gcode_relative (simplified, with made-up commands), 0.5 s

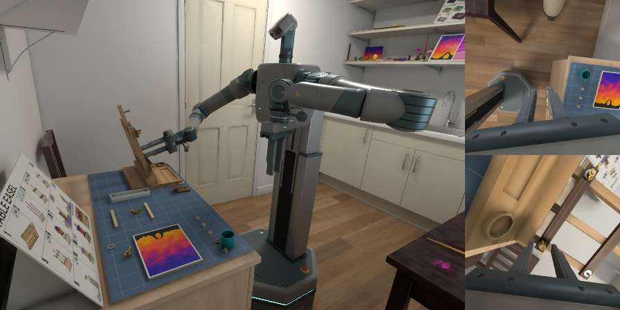R 656 -318 910, 96 0 -28, 25 41 88, 46. L 394 375 1017, 0 0 -100, 97 26 0, 30. Base. Camera 950 983 1324, -51 -80 -31, -85 52 5

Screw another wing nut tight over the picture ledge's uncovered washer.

T1 G91 G1 X-12.6 Y-0.2 Z3.3 A-59.1 B8.1 C14.5 S46.1
